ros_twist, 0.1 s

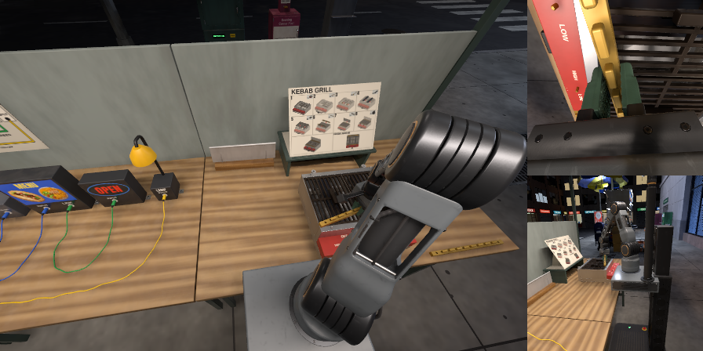R 320 -235 191, 1 0 -100, 97 22 1, 16. Base. Head -8 50. Camera 16 155 802, 64 -9 -77, -14 -99 0

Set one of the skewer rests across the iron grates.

twist: {linear: {x: -0.066, y: -0.088, z: -0.023}, angular: {x: 0.02, y: -0.03, z: -0.59}}
gripper: {position: 0.001}
cmd_vel: {linear: {x: 0.000, y: 0.000}, angular: {z: 0.00}}
head: {pan: 0.00, tilt: 0.00}
